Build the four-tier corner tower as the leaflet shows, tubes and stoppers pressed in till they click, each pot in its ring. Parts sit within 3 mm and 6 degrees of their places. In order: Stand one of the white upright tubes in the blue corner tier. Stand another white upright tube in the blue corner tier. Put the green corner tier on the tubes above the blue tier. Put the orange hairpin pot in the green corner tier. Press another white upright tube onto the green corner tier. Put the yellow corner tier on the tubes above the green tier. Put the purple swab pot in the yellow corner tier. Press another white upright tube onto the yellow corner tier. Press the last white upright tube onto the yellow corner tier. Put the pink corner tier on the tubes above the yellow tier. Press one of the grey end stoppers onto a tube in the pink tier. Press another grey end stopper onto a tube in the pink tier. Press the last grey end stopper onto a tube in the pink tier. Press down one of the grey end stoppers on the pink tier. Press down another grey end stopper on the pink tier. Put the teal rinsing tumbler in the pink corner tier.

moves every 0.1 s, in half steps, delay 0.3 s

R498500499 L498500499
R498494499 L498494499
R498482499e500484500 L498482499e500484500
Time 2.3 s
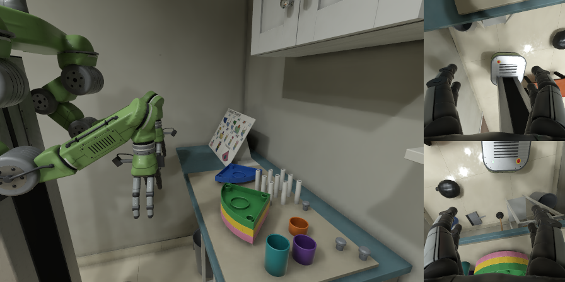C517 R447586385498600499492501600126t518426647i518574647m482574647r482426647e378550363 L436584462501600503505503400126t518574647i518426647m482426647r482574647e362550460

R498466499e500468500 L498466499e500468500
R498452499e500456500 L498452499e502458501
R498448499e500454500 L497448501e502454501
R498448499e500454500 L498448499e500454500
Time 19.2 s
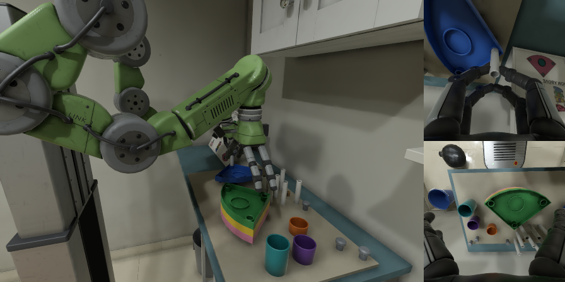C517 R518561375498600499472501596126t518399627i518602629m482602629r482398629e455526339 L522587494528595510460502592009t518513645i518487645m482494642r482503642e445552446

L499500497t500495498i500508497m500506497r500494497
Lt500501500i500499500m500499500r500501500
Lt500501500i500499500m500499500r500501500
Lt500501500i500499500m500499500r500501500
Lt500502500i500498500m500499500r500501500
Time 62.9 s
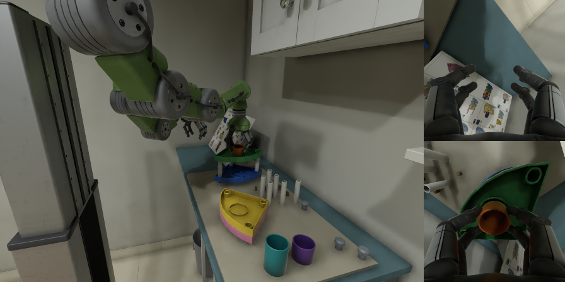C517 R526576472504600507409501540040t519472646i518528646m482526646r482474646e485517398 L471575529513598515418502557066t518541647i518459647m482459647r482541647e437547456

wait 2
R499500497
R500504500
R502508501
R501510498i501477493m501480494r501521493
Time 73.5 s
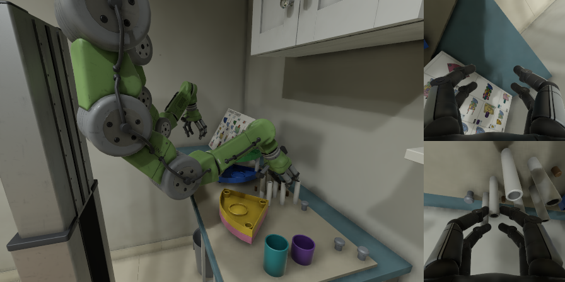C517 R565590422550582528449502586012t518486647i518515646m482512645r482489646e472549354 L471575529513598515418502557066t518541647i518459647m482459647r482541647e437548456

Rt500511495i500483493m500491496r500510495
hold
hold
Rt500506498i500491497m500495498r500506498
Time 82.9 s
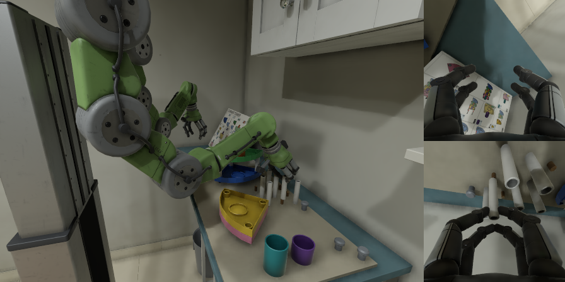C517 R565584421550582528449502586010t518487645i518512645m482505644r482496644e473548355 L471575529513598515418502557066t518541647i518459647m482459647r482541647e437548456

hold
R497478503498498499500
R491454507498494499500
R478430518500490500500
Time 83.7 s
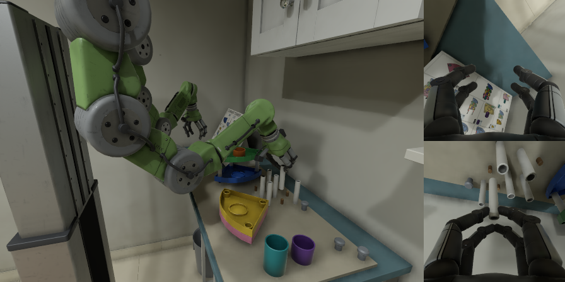C517 R562573424549582530445502583010t518487645i518512645m482505644r482496644e473546356 L471575529513598515418502557066t518541647i518459647m482459647r482541647e437548456

R438444562501486503500t501528484i499460472
R443446572501486503500i499460472
R448450581500486500500i499460472
R452460587500486500500i499460472
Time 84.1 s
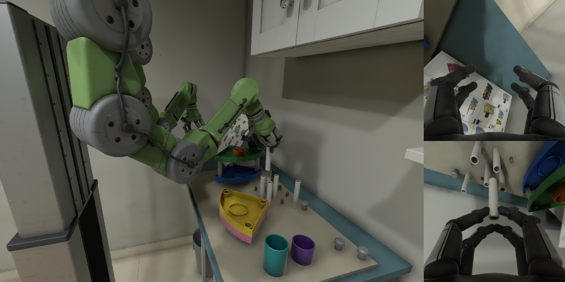C517 R549559436546582534437503578010t518487645i518512645m482505644r482496644e473543360 L471575529513598515418502557066t518541647i518459647m482459647r482541647e437548456

R457466591500486500500i499460472
R460474590502486501500i499460472
R461482592502486501500i499460472
R463490593502486501500i499460472
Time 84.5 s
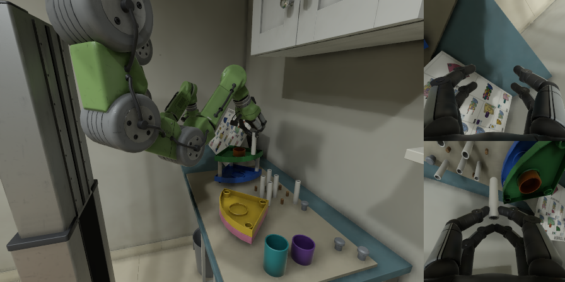C517 R539550454542582538430503571010t519487645i518512645m482505644r482496644e474538370 L471575529513598515418502557066t518541647i518459647m482459647r482541647e437548456

R464494595502486501500
R461504592502486501500
R459512587502486501500
R461520575503488499500
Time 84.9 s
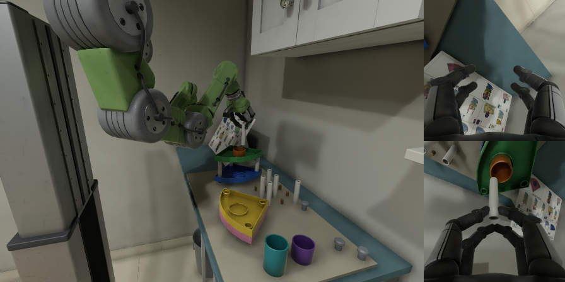C517 R531547477537582543423502563010t519487645i518512645m482505644r482496644e475529386 L471575529513598515418502557066t518541647i518459647m482459647r482541647e437548456

R467524560503492499500
R478528536
R490530515
R499524502
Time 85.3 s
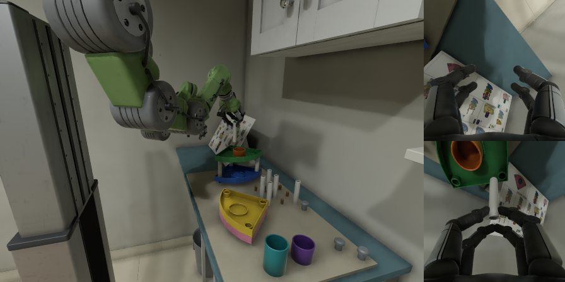C517 R524550492534582545418503557010t519487645i518512645m482505644r482496644e474525393 L471575529513598515418502557066t518541647i518459647m482459647r482541647e437548456

R501514496
hold
hold
hold
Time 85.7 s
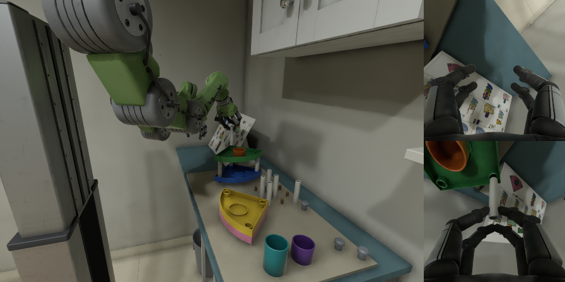C517 R522555496534582546418502557010t519487645i518512645m482505644r482496644e473525396 L471575529513598515418502557066t518541647i518459647m482459647r482541647e437548456

R498502499
R496504500
R496506500
R496508499
R497508497
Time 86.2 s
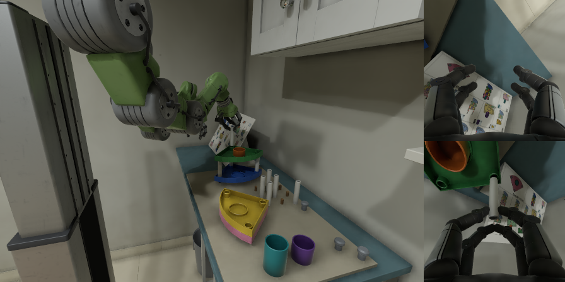C517 R522556496534582546418502557010t519487645i518512645m482505644r482496644e473525396 L471575529513598515418502557066t518541647i518459647m482459647r482541647e437548456

R500508496
R500508496
R500510496
R497508497
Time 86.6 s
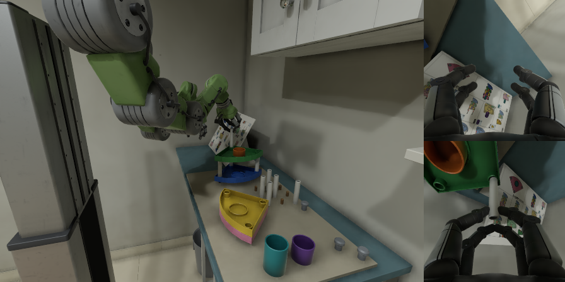C517 R522558497534582546418502557010t519487645i518512645m482505644r482496644e473526395 L471575529513598515418502557066t518541647i518459647m482459647r482541647e437548456

R497508497
R496508499
R498508499
R499508497
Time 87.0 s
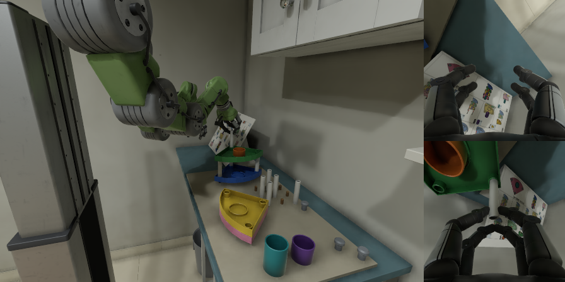C517 R522560497534582546418502557010t519487645i518512645m482505644r482496644e473527395 L471575529513598515418502557066t518541647i518459647m482459647r482541647e437548456

R499508497
R498508495
R499498497
R499496497
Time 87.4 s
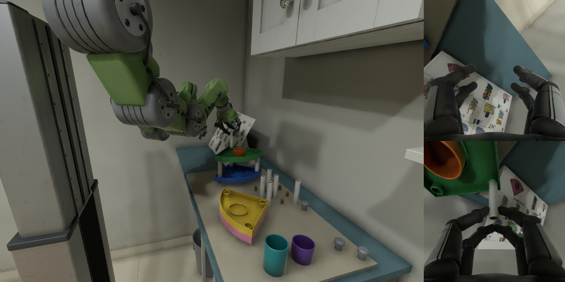C517 R522562497534582546418502557010t519487645i518512645m482505644r482496644e473527395 L471575529513598515418502557066t518541647i518459647m482459647r482541647e437548456

hold
hold
hold
hold
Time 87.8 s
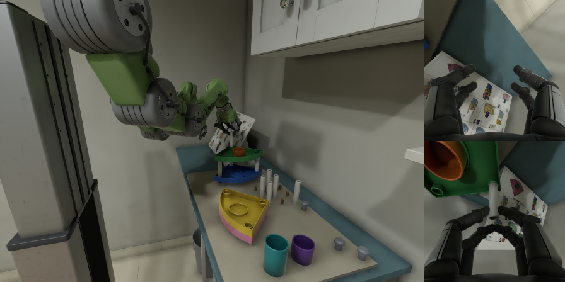C517 R522562497534582546418502557010t519487645i518512645m482505644r482496644e473527395 L471575529513598515418502557066t518541647i518459647m482459647r482541647e437548456

Rt499519491i500472485m500474484r500526484
R499500497t500505498i500493497m500493497r500507497
Rt500499500i500501500m500501500r500499500
Rt500499500i500501500m500501500
Rt500498500i500501500m500501500r500499500
Rt500498500i500501500m500501500r500499500
Rt500493500i500506500m500509500r500491500
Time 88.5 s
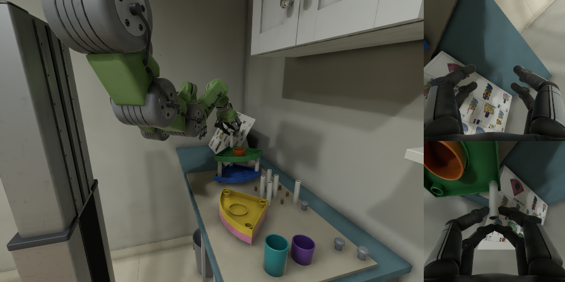C517 R522562497534582546418502557014t519484645i518515646m482507645r482493645e473527395 L471575529513598515418502557066t518541647i518459647m482459647r482541647e437548456

R499494497t500492501i500507500m500513501r500487501
R497478497t500495501m500512501r500488501
R497458492m500508501r500492501
R507446475499504502500t499501501i500501501r500496501
R520448452497508501500
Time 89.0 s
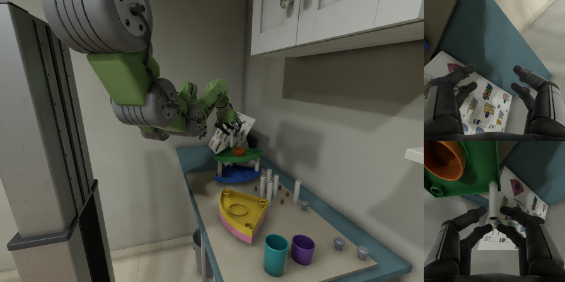C517 R522562497534582546418502557025t519478645i518519646m482514645r482486645e473527395 L471575529513598515418502557066t518541647i518459647m482459647r482541647e437548456

R533472423497510503500
R540498404497512503500r500499500
R545520397496514505500
R545530397496514505500
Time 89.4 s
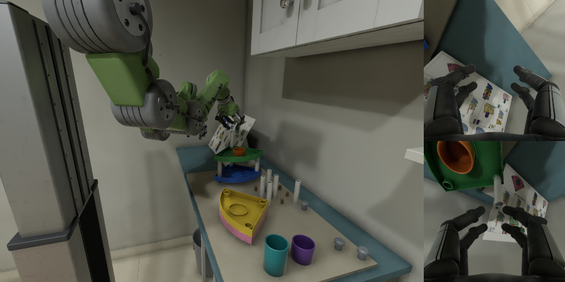C517 R524553492535582545419502559029t518477647i518522647m482521646r482479646e474526394 L471575529513598515418502557066t518541647i518459647m482459647r482541647e437548456

R547536398495514502500
R545538397495514502500
R543542398495514502500
R539544402497514503500
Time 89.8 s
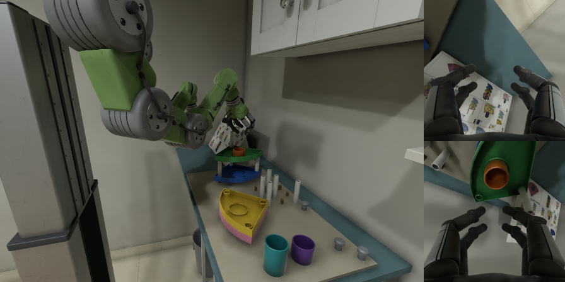C517 R532555472536584541424501565029t518478647i518522647m482522646r482478646e475533382 L471575528513598515418502557066t518541647i518459647m482459647r482541647e437548456

R538544405497514503500
R537544407497514501500
R535546406496514500500
R533548408496512500500
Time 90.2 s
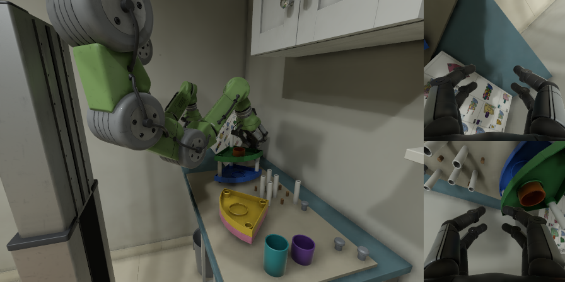C517 R541564451538586535431501572028t518478647i518522647m482522646r482478646e475540370 L471575529513598515418502557066t518541647i518459647m482459647r482541647e437548456

R527548418497512501500
R521546433497510501500
R513540454
R506532472
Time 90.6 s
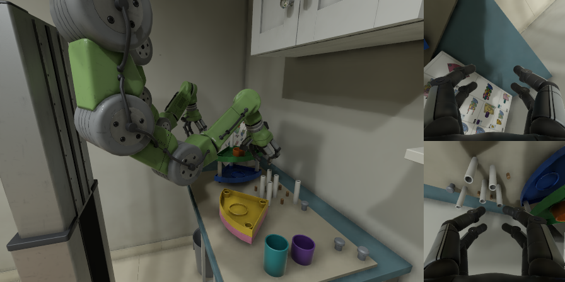C517 R550575430540587529439502579028t518478647i518522647m482522646r482478646e472546357 L471575529513598515418502557066t518541647i518459647m482459647r482541647e437548456

R501522485
R500510494
R499502497
hold
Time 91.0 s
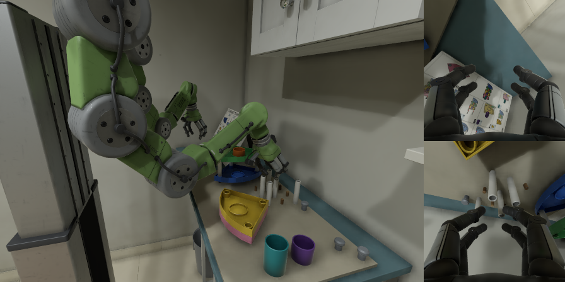C517 R552583422540588527441502581028t518478647i518522647m482522646r482478646e470548353 L471575529513598515418502557066t518541647i518459647m482459647r482541647e437548456

hold
hold
R494514493
R490528492
R492530493
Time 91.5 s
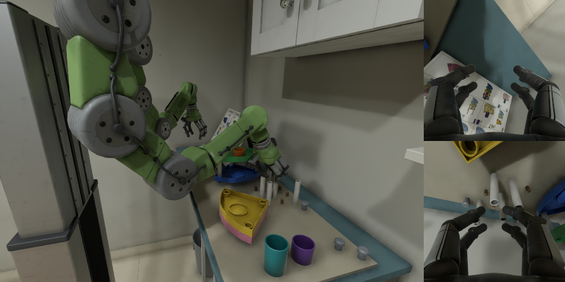C517 R552584421540588527441502581028t518478647i518522647m482522646r482478646e470549353 L471575529513598515418502557066t518541647i518459647m482459647r482541647e437548456

R495524496t500503500i500497500m500498501r500502501
R499516497t500506500i500495500m500493501r500508501
R498512499i500494500m500496500r500507500
Rt500506500i500494500m500494500r500506500
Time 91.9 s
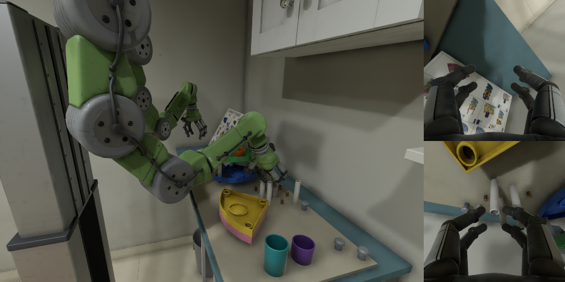C517 R551588421540588527441502581028t518478647i518522647m482522646r482478646e468550352 L471575529513598515418502557066t518541647i518459647m482459647r482541647e437548456

Rt500505500i500494500m500495500r500505500
Rt500508497i500489496m500488496r500512496
Rt500519490i500472485m500472485r500529485
Rt500529482i500459472m500462473r500539472
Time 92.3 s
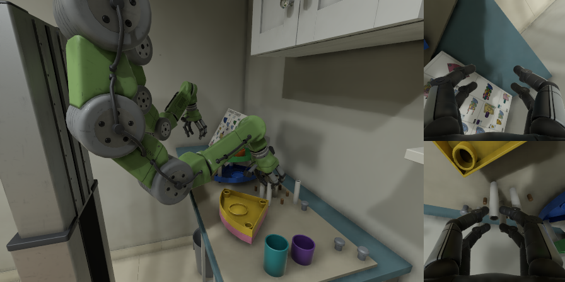C517 R551591421540588527441502581015t518485647i518516647m482516647r482485647e468550352 L471575529513598515418502557066t518541647i518459647m482459647r482541647e437548456

R499496497t500527485i500462476m500470480r500530479
R500492496r500529480
R500482496i500461475r500530480
R500470496
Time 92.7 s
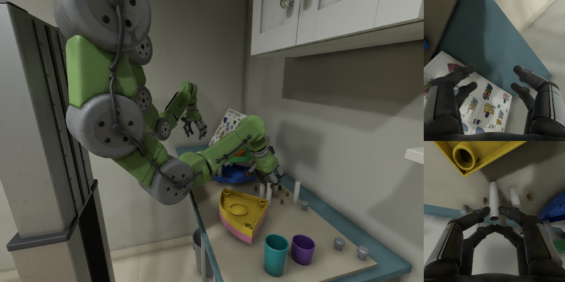C517 R551591421540588527441502581010t518488645i518514646m482505642r482496643e468550352 L471575529513598515418502557066t518541647i518459647m482459647r482541647e437548456

R492456503
R482442514500496500500
R467436530500492500500i500462476r500529480
R450432547500490500500
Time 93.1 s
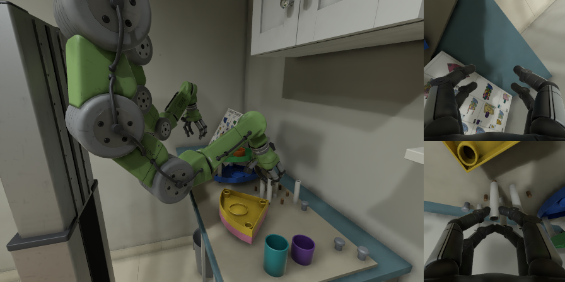C517 R551586420540588527441502581010t518488646i518514646m482505642r482496643e468550352 L471575529513598515418502557066t518541647i518459647m482459647r482541647e437548456

R435434559500488500500m500471482r500529481
R427436562500488500500
R428438561500488500500
R434436563501488503500t500525486i500463477m500472482r500528481
